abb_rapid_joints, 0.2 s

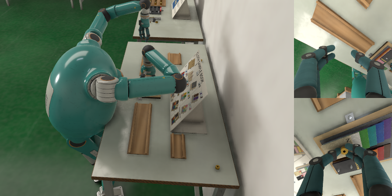R joints 103 34 -69 116 88 -94 -36, 352 23 910, 1 1 -100, -76 65 0, 9, tips 0 -13 145, 12 13 146, -12 13 146. L joints 80 89 -35 102 -79 109 -46, 450 380 1042, 0 0 -100, 13 -99 0, 40, tips 0 29 145, 12 -28 146, -12 -28 146. Torso joints 430. Base. Camera -58 -1113 1813, 26 72 -64, 94 -33 1
T_ROB_R: MoveAbsJ [102.6,33.8,-68.7,115.7,88.3,-94.0,-35.8], vmax, fine, tool0;
T_ROB_R: g_MoveTo 8.7;
T_ROB_R: Set_thumb [0.0,-12.8,144.8];
T_ROB_R: Set_index [11.5,12.9,146.2];
T_ROB_R: Set_middle [-11.5,13.2,146.1];
T_ROB_L: MoveAbsJ [79.7,89.2,-35.2,102.2,-78.6,108.8,-45.9], vmax, fine, tool0;
T_ROB_L: g_MoveTo 39.9;
T_ROB_L: Set_thumb [0.0,29.2,145.5];
T_ROB_L: Set_index [11.5,-27.8,146.4];
T_ROB_L: Set_middle [-11.5,-27.8,146.5];
Set_torso [430.3];
Set_base [0.0,0.0,0.0];

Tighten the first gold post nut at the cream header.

T_ROB_R: MoveAbsJ [102.1,33.7,-68.1,116.0,88.3,-94.5,-10.5], vmax, fine, tool0;
T_ROB_R: g_MoveTo 0.0;
T_ROB_R: Set_thumb [0.0,-3.8,141.0];
T_ROB_R: Set_index [11.5,5.1,143.3];
T_ROB_R: Set_middle [-11.5,8.1,143.8];
T_ROB_L: MoveAbsJ [79.7,89.2,-35.1,102.3,-78.5,108.8,-45.9], vmax, fine, tool0;
T_ROB_L: g_MoveTo 39.6;
T_ROB_L: Set_thumb [0.0,28.7,146.0];
T_ROB_L: Set_index [11.5,-27.4,146.3];
T_ROB_L: Set_middle [-11.5,-28.0,146.4];
Set_base [0.0,0.1,0.0];
